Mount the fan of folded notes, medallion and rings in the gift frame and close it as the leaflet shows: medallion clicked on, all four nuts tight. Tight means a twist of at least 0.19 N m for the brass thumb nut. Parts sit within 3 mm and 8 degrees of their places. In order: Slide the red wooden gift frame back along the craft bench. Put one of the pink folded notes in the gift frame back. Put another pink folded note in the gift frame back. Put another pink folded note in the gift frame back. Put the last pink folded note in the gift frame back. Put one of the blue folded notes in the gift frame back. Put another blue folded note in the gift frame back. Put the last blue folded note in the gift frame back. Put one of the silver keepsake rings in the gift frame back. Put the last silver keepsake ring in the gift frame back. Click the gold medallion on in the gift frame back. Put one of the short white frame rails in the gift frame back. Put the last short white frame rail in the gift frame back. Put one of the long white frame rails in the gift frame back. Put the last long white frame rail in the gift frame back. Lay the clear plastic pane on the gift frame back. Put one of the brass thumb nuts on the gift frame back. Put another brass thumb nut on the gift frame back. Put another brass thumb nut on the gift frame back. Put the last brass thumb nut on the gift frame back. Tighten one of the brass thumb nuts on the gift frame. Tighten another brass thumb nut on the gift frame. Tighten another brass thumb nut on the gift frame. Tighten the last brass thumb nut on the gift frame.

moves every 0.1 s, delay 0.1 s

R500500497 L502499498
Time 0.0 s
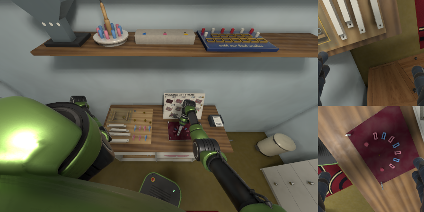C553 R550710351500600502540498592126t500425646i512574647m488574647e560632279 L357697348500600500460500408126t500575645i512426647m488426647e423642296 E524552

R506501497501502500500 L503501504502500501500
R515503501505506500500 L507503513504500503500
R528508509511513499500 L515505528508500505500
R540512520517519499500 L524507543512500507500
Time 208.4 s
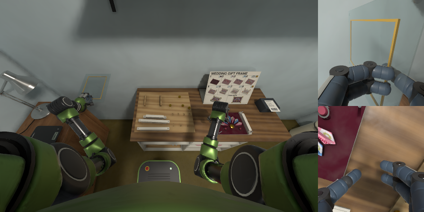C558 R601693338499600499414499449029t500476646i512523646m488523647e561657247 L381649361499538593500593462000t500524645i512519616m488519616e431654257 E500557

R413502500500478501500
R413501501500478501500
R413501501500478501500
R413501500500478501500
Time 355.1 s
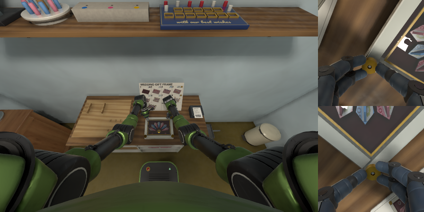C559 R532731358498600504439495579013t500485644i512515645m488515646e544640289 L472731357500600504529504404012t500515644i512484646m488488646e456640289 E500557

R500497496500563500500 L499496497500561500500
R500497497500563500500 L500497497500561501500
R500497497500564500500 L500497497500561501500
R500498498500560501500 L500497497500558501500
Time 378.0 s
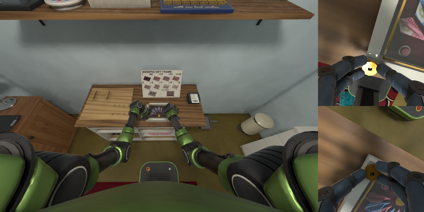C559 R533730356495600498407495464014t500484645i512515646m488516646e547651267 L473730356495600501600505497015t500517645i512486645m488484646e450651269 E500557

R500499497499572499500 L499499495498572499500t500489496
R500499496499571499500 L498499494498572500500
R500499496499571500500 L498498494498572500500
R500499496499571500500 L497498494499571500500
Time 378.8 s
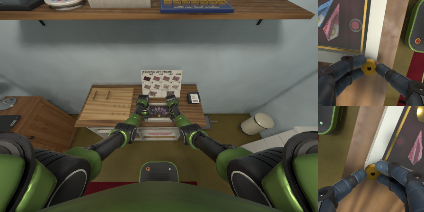C559 R532730354499600504468496595014t500485644i512515646m488516647e545642285 L473730354501600503493503400015t500515644i512484645m488482646e457641286 E500557

R499499498500572501500 L496497500501572501500t500492497i500509497m500511496
R499499499501573501500 L497497501502572501500
R499500499501573501500 L498498502502572501500
R499500500501573501500 L498499502501572501500
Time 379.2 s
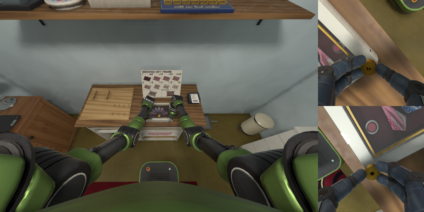C559 R532730355504600504560495580014t500484645i512515646m488515647e552645281 L472730355505600502414505450015t500516644i512484645m488482646e461645280 E500557

R500500500501573502500 L498499501501572502500
R500500500501573502500 L499499501501572501500
R500500500501572502500 L500499501501572501500
R500501500501572501500 L500500501501571501500
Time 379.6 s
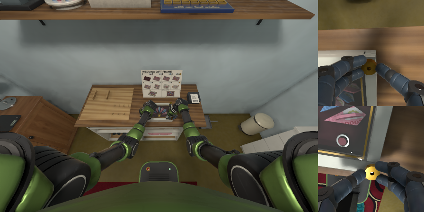C559 R532730356505600500600495507014t500484645i512515646m488515646e555651269 L472730356504600498406505534015t500516644i512484645m488482646e459651268 E500557

R501501500502572501500 L501500500502571500500
R501501499502572500500 L501500500502571500500
R501500499502568501500 L501500500502567500500
R501500499502563501500 L501500499502562500500
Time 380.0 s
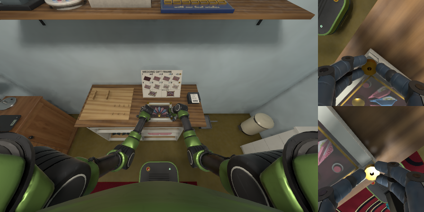C559 R532730356504600495570494429014t500483645i512514646m488514646e555655258 L473730356502600495463505593015t500516644i512485645m488483646e455654257 E500557

R501500500503551501500 L501499499502550500500
R500500500503531500500 L501499499502531500500
Lt500493498i500505498m500508498
R500500499 Lt500495499i500504499m500507498
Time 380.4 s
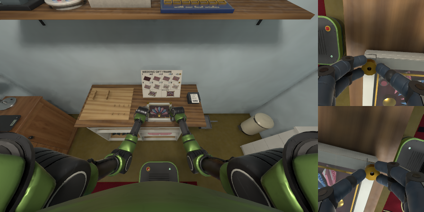C559 R532730356502600496532496406014t500484645i512514646m488515646e554655255 L472730356500600497507503600015t500516644i512485645m488483646e452655254 E500557

hold
Lt500493497i500505498
Rt500506498i500496499m500495498 Lt500496499i500503499m500504499
Rt500501500i500499500m500499500 Lt500499500i500501500m500501500
Rt500498500i500501500m500501500 Lt500502500i500499500m500499500
Rt500497500i500502500m500502500 Lt500503500i500497500m500497500
Rt500496500i500504500m500503500 Lt500504500i500496500m500496500
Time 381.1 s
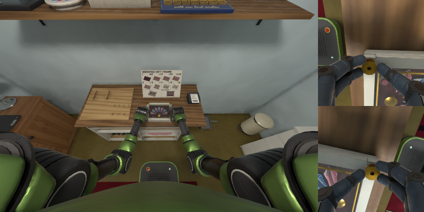C559 R532730356502600497532496405018t500481645i512516646m488517647e554655255 L472730357500600497508503600020t500518645i512483646m488481647e452655254 E500557

Rt500493500i500508500m500508500 L500501499t500508500i500492500m500493500
Rt500492501i500512500m500511500 Lt500508500i500492500
Rt500494500i500508500m500508500
Li500497501m500498500
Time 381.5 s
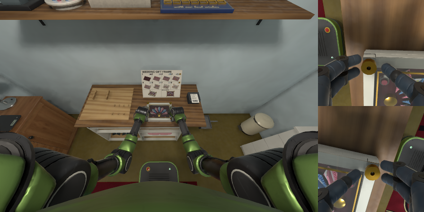C559 R532730356502600497532496405035t500474646i512526647m488526647e554655254 L472730357500600497508503600035t500527645i512475646m488474647e452655254 E500557

Rm500501500
R500500498500492500500t500499500 L500499498500491500500
R500498498499474500500 L500498498499473500500
R500496498500456500500 L500496498499456500500
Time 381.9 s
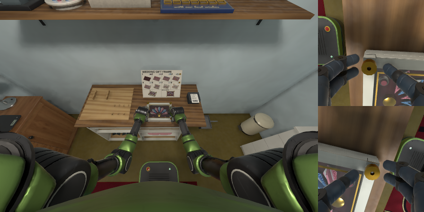C559 R532730356502600496542496409038t500472645i512527647m488527647e554655255 L472730357500600496496504600037t500527645i512473647m488473647e452655255 E500557

R499494498500442500500 L499494498500443500500
R499494498500435501500 L499493498501435500500i500499500
R499495498500430501500 L499495499501430501500
R499497498500429501500 L499497499500429501500
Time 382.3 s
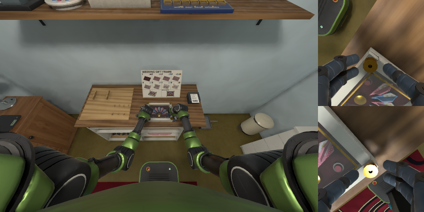C559 R532728356505600499592495461038t500472645i512527647m488527647e555654261 L472728356504600497430505572037t500527645i512473647m488473647e456654261 E500557

R499498498500428501500 L498499498500428501500
R499499497499428501500 L499499497500428501500
R499499496499428501500 L499499496499428501500
R500499495499428500500 L499498495499429501500
